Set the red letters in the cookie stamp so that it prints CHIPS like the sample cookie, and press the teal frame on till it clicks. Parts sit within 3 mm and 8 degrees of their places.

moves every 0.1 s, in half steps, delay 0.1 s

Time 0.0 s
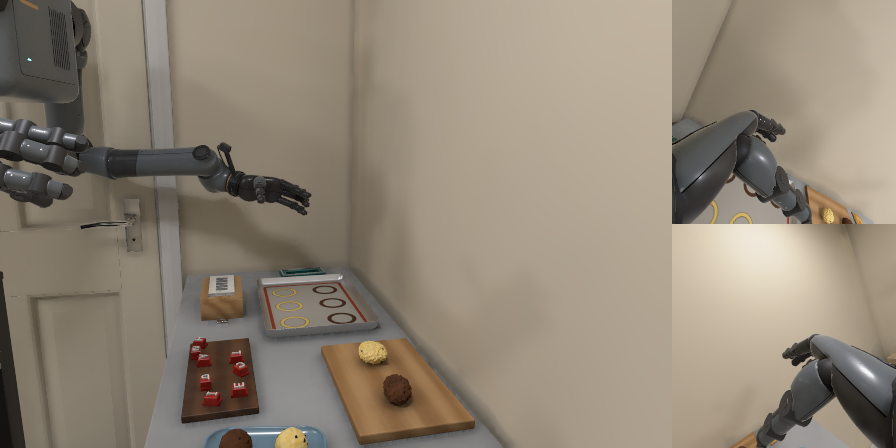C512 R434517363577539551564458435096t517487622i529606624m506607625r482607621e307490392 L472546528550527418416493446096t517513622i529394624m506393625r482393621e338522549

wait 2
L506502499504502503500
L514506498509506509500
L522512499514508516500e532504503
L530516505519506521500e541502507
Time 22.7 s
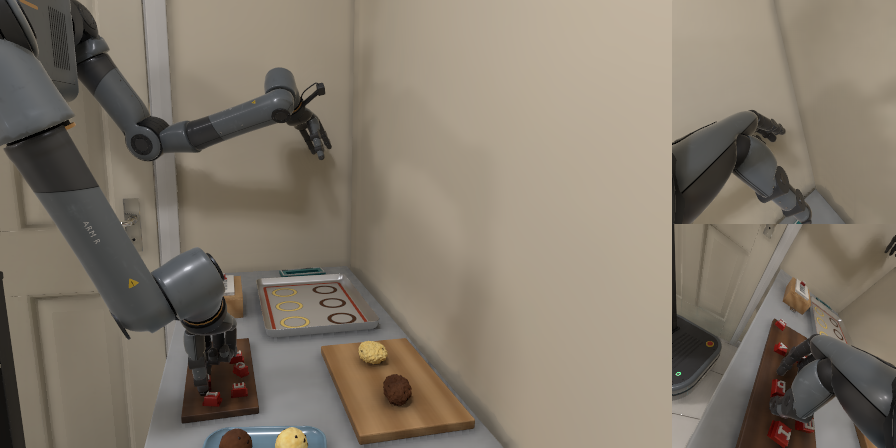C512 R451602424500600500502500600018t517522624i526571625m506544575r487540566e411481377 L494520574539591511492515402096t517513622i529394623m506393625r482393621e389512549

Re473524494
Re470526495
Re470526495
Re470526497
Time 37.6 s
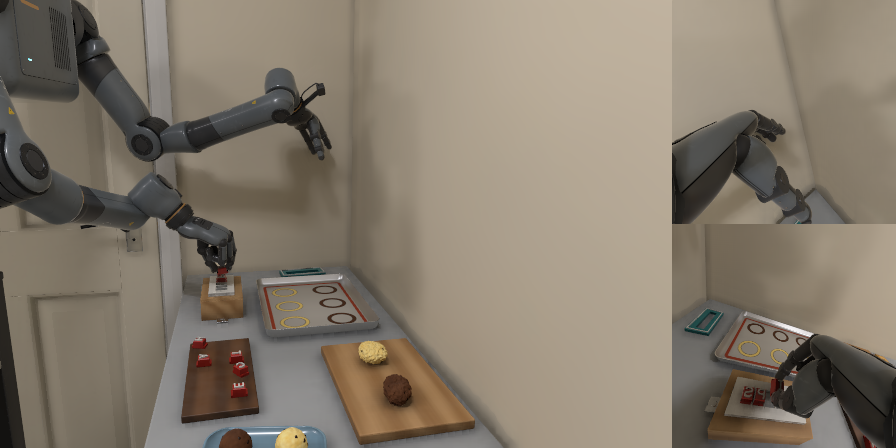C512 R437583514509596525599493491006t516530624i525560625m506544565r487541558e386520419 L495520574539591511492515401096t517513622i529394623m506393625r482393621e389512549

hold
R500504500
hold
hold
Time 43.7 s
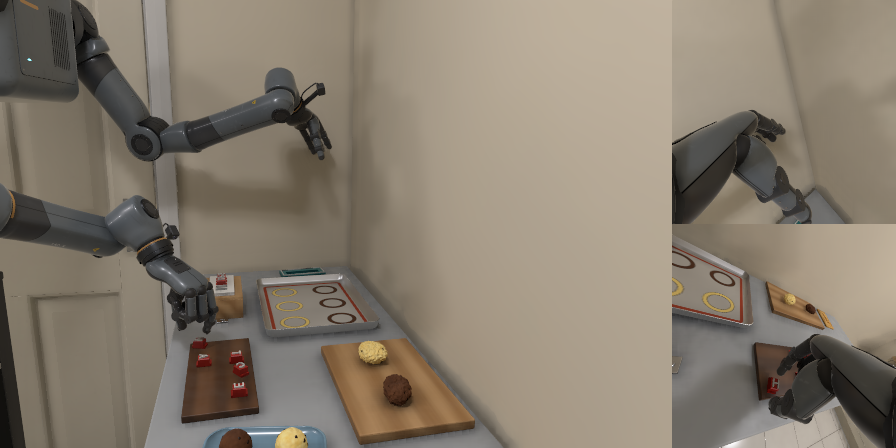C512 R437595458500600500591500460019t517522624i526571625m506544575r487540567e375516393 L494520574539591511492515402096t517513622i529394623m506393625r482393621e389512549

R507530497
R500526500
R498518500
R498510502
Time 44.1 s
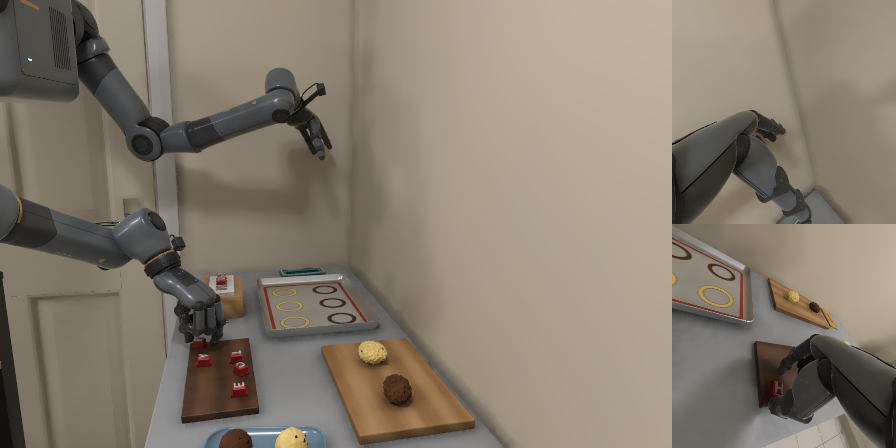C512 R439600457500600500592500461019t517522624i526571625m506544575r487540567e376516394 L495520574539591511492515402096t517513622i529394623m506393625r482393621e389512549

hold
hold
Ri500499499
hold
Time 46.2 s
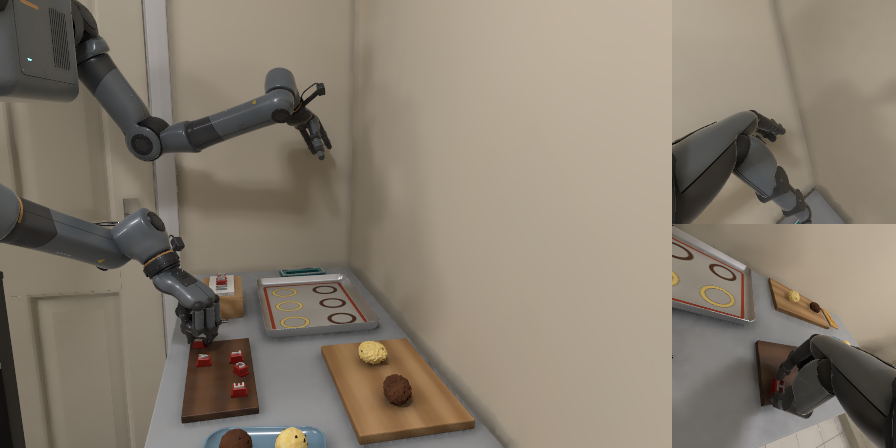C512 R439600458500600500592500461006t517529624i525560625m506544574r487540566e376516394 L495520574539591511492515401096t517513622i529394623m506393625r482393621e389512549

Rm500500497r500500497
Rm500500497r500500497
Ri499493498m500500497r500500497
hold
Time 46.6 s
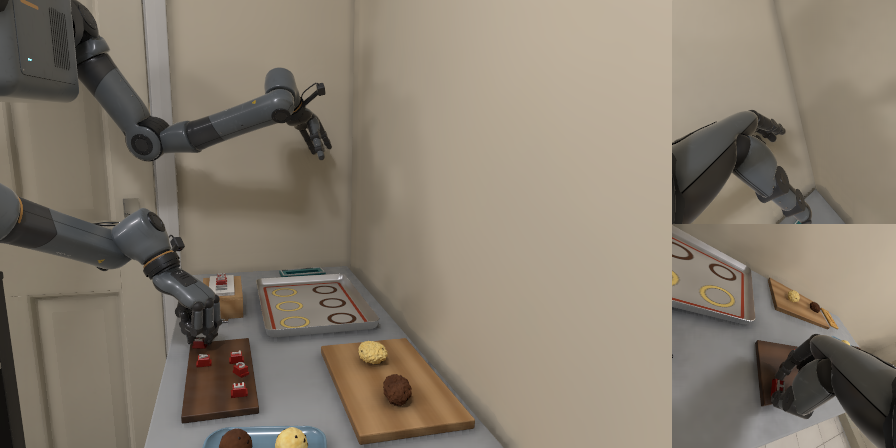C512 R439600458500600500592500461006t516530623i525560625m506544570r487540562e376516394 L495520574539591511492515401096t517513622i529394623m506393625r482393621e389512549

Rm500500497r500500497
R500490500
R500472502
R500448512503496496500m500501498r500501499
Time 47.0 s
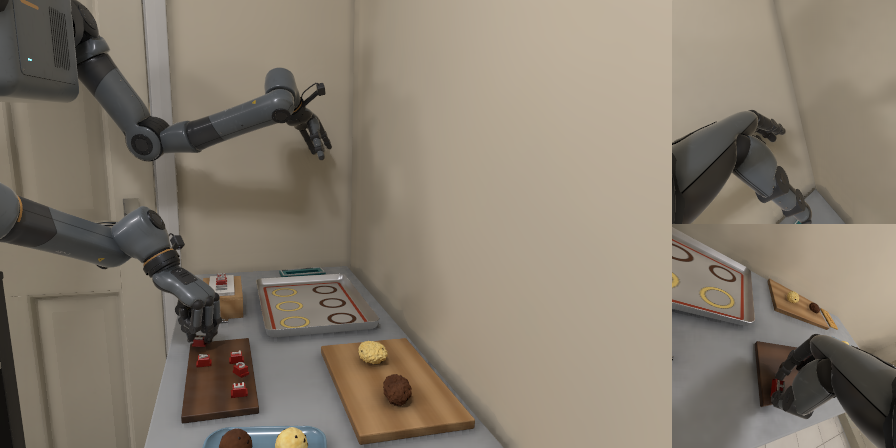C512 R439599458500600500592500461006t516530623i525560625m506544567r487540559e376516394 L495520574539591511492515401096t517513622i529394623m506393625r482393621e389512549

R498424526507492493500
R497416548512490490500e502492486
R494420574517486482500e508498499
R495436596517480482500e511508518
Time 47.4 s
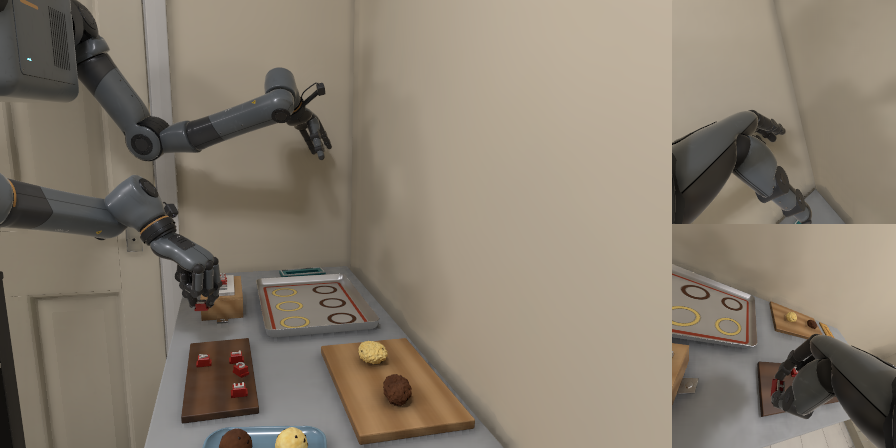C512 R439584464505600506594498465006t516530623i525560625m506545566r487541558e376515391 L495520574539591511492515402096t517513622i529394623m506393625r482393621e389512549

R497456609516478488500e518514539
R500476617513478494500e528518555
R500494619510480500500e532518568
R499514609510482502500e528514569
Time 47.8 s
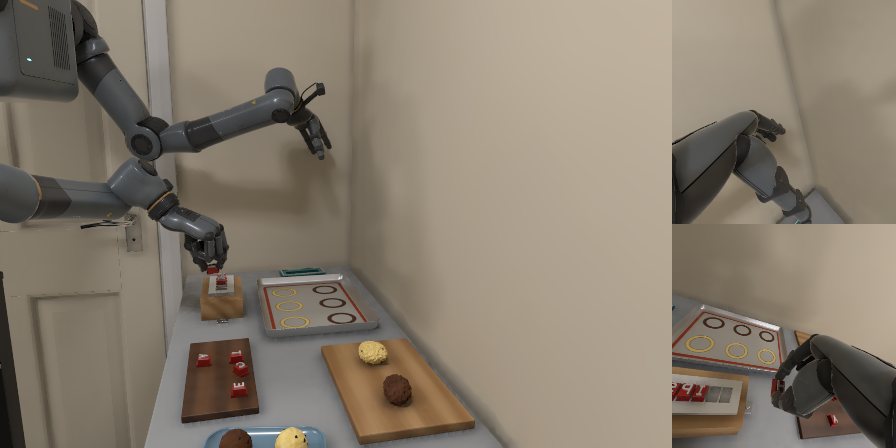C512 R438574491512597520598492482006t516530623i525560625m506545566r487541558e380517399 L494520574539591511492515402096t517513622i529394623m506393625r482393621e389512549

R498532591508484501500e519508562
R499538561506490499500e511506546
R499536530
R498530510
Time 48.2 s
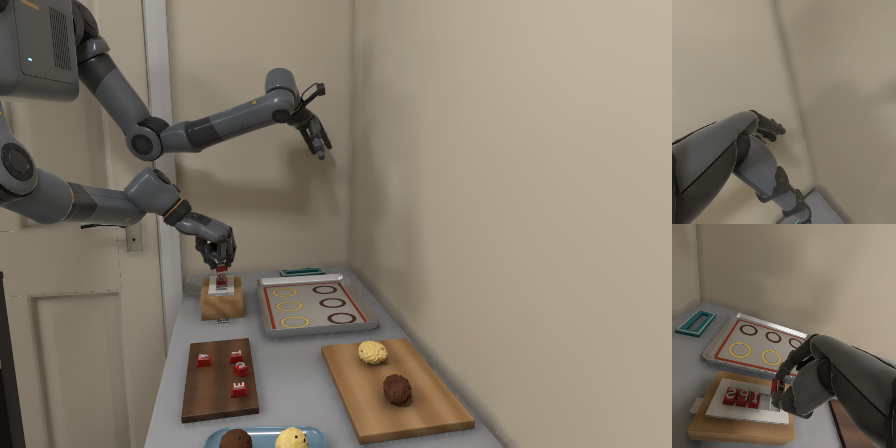C512 R438580509510596525599492491006t516530623i525560625m506545566r487541558e385520412 L495520574539591511492515401096t517513622i529394623m506393625r482393621e389512549

R498520502
R498510498
R500506498
hold
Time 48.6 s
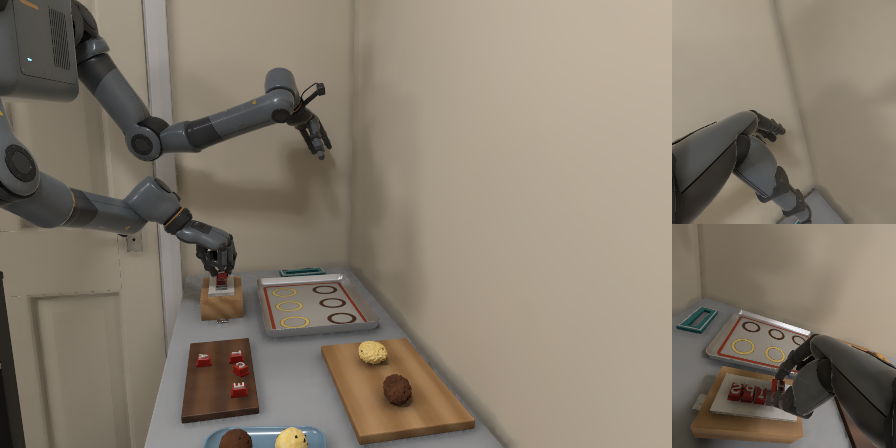C512 R438584510510596526599493491006t516530623i525560625m506545566r487541558e384520415 L495520574539591511492515402096t517513622i529394623m506393625r482393621e389512549

hold
hold
R500508498509500507500
R498518498515500510500
R498518498511500508500
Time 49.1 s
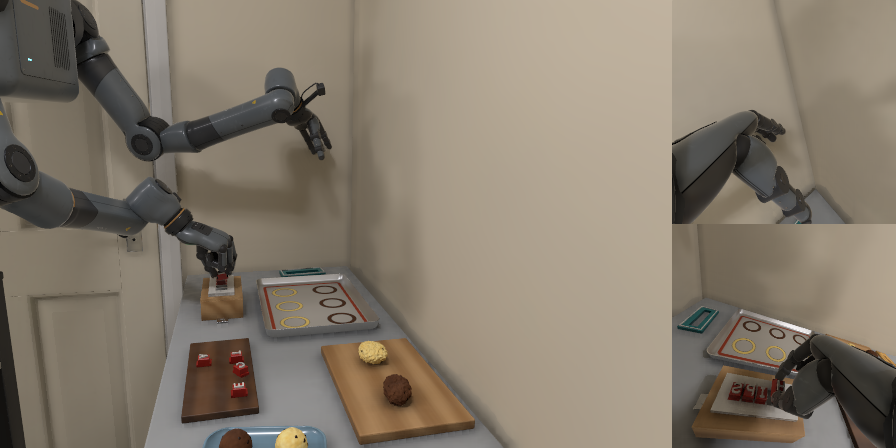C512 R438584510509596527599493491006t516530623i525560625m506545566r487541558e384520414 L495520574539591511492515401096t517513622i529394623m506393625r482393621e389512549

R500516498
R502512500
R500508500
R498504500t503507498r500501500
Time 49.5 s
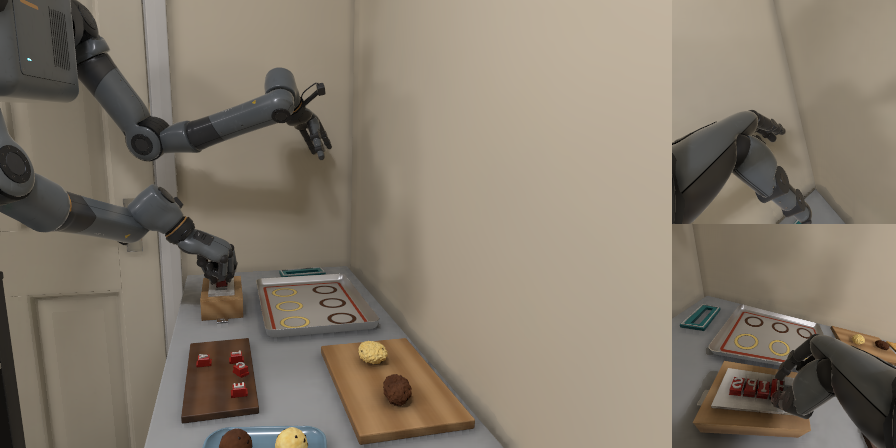C512 R438588509504594533600499490006t516530623i525560625m506545566r487541558e383520413 L495520574539591511492515402096t517513622i529394623m506393625r482393621e389512549

R496502497
R497500495
R497500495498500500500
R500500502485502506500
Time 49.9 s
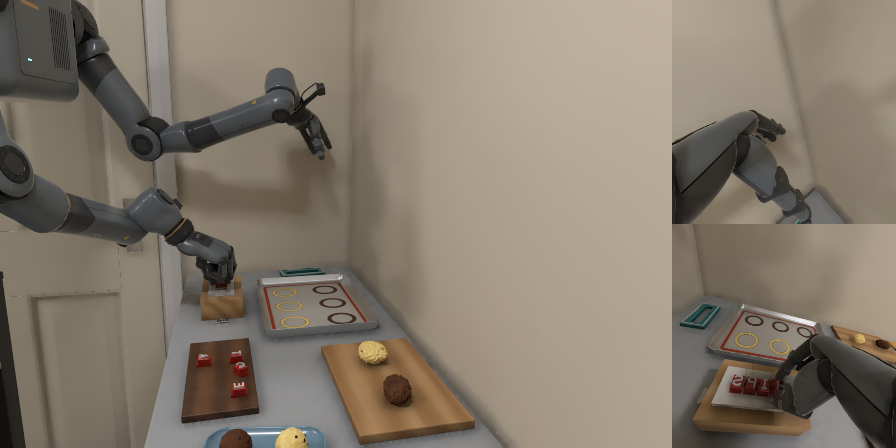C512 R437589509504594533600499490006t518530623i525560625m506545566r487542558e383520413 L495520574539591511492515401096t517513622i529394623m506393625r482393621e389512549

R503500509472502510500e521500544
R502502510466502509500e524498554
R500502510467502507500e517496557
R501500506477502504500
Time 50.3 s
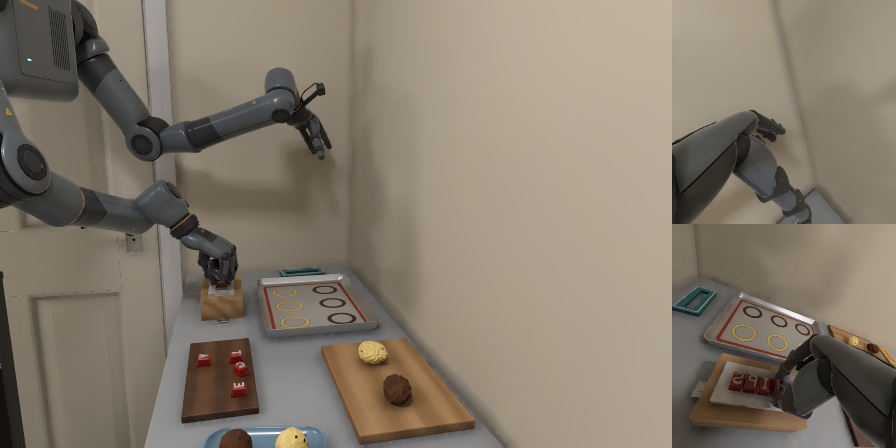C512 R437590510500599516599502489006t518530623i525561625m506545566r487542558e386520421 L495520574539591511492515402096t517513622i529394623m506393625r482393621e389512549

R500500502488500502500
hold
hold
R500500500
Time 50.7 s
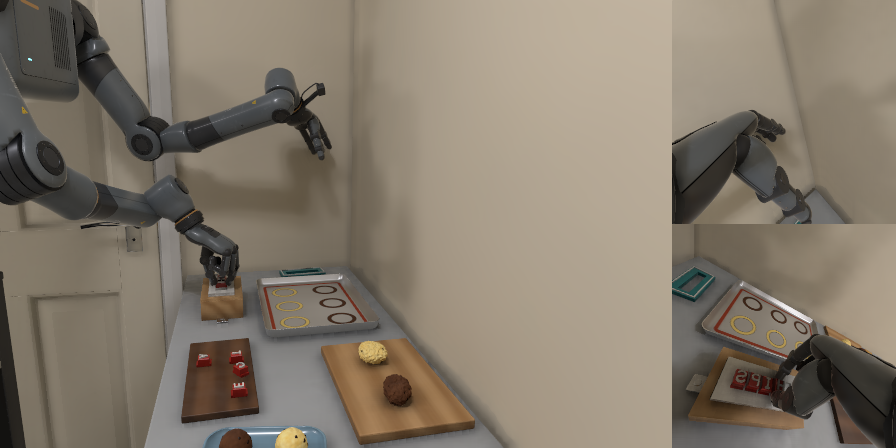C512 R437590510498600504599503488006t518530623i525561625m506545566r487542558e387520426 L495520574539591511492515401096t517513622i529394623m506393625r482393621e389512549

hold
Rt500505499i499494498
Rt500502500i500498500
Rt500499500i500501500
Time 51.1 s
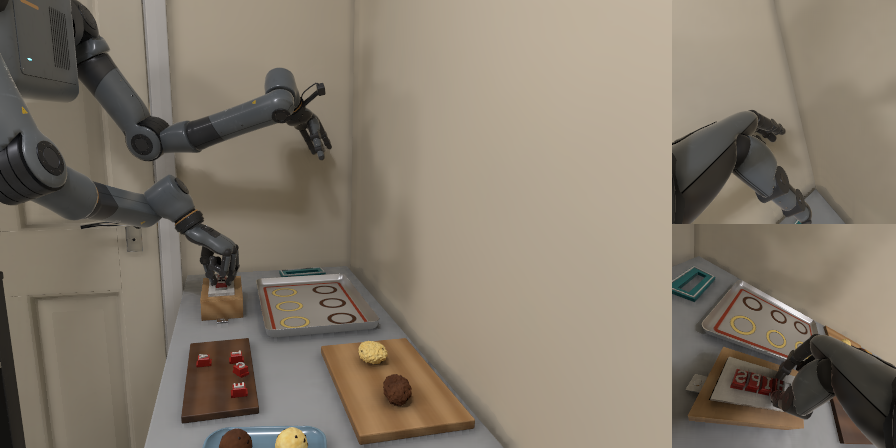C512 R438590510498600504599503488006t517530623i525561625m506545566r487542558e387520427 L495520574539591511492515401096t517513622i529394623m506393625r482393621e389512549

Rt501499500i500502500
Rt501498500i500502500
Rt500498500i500503500
Rt500494500i501508500m500500501r500500501
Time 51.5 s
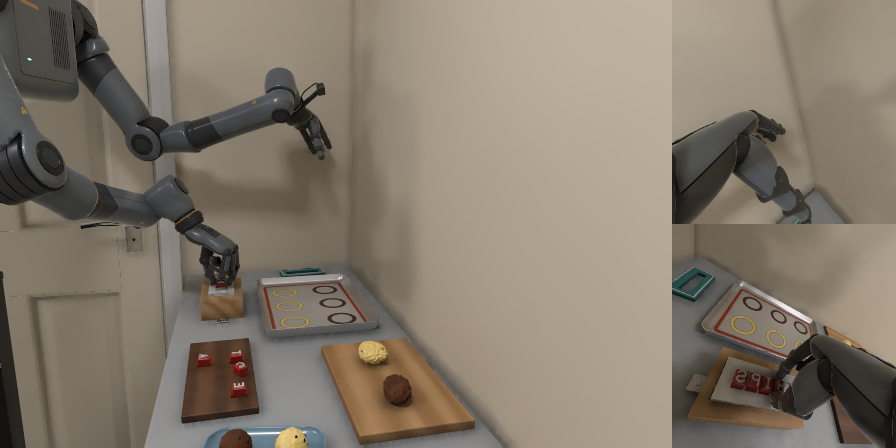C512 R437590510498600505599503488009t517528623i525562625m506545566r487542558e387520427 L495520574539591511492515401096t517513622i529394623m506393625r482393621e389512549

Rt500494500i501510500m500499505r500499505
Rt500496500i501509499m500500506r500498506
Ri501506499m500500506r500498506
R500496498i500502500m500500505r500499504
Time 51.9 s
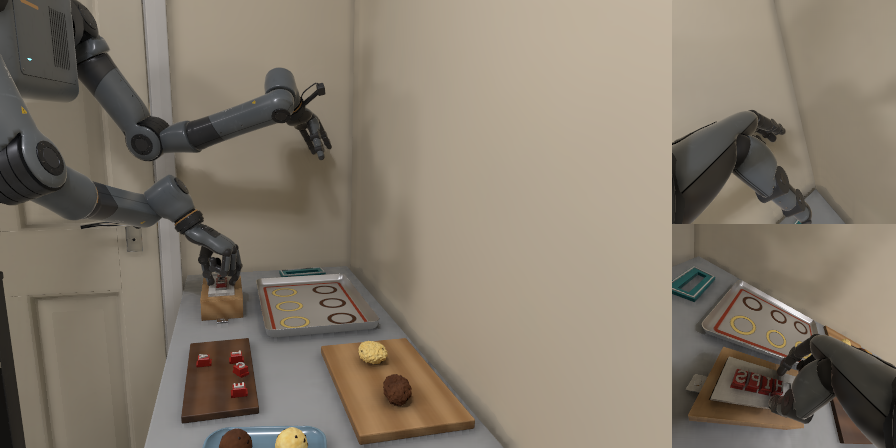C512 R437590510498600505599503488017t517523623i526570625m506544568r487541561e387520427 L495520574539591511492515401096t517513622i529394623m506393625r482393621e389512549

R503480492i500498501
R505466483500498500500
R512460463503482496500i500497500r500500501
R519462440505464493500
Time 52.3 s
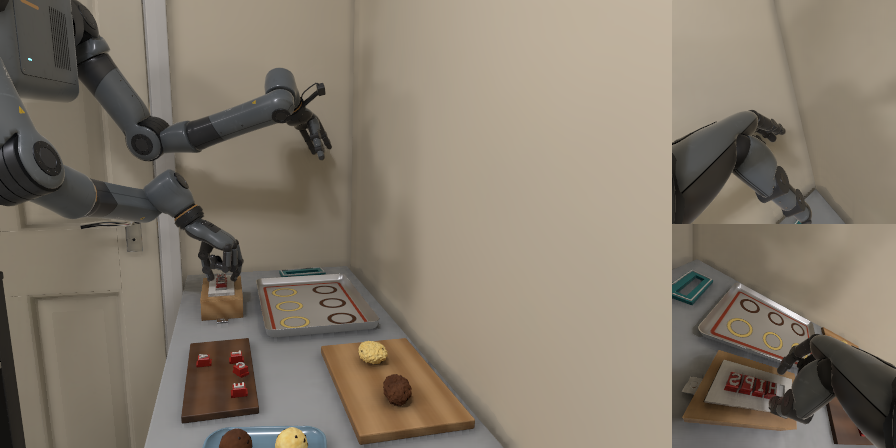C512 R438586508498600505599503489019t517522623i526572625m506544574r487540566e388520424 L495520574539591511492515401096t517513622i529394623m506393625r482393621e389512549

R523472431506454487500e521470382
R521482428507450481500e521458382
R519488432506448477500e515452391
R518492436504448476500e509448404
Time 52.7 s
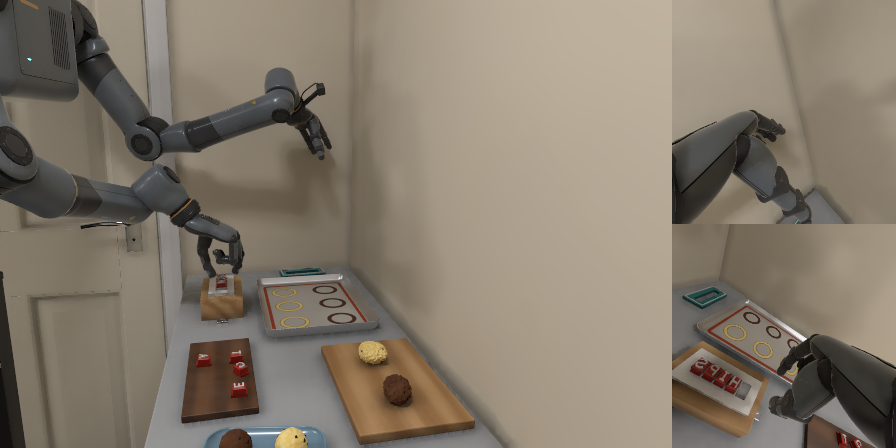C512 R442580496504600508599495516018t517523623i526570625m506544575r487540567e391514400 L495520574539591511492515401096t517513622i529394623m506393625r482393621e389512549

R517496440501450478500e506446420
R519498440497450479500
R520502438493448481500
R520504438488446484500
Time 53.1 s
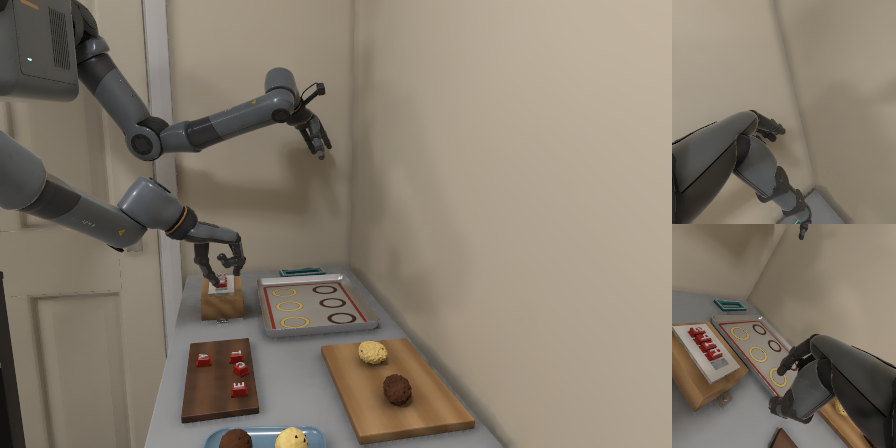C512 R448578481519597514580477556018t517522623i526570625m506544575r487540567e393502382 L495520574539591511492515401096t517513622i529394623m506393625r482393621e389512549

R522506439486446488500
R521506441483446491500
R523506441483448495500
R523508441482448497500
